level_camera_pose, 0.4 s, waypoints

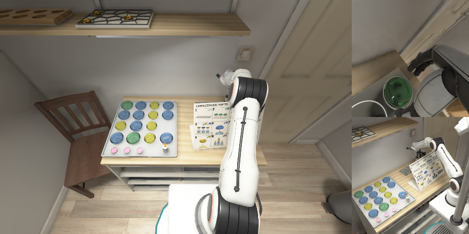R 431 751 774, 2 100 0, 91 -2 40, 102, tips 21 4 176, 34 128 178, 9 128 178, -14 57 94, -30 55 85. Base. Head 0 50. Camera 828, 0 77 64, 100 0 0
R608688443502600500591498540102t500500500i500500500m500500500r500500500l500500500 B500500500 E500500

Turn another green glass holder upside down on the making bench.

R596677441506599487591500540103
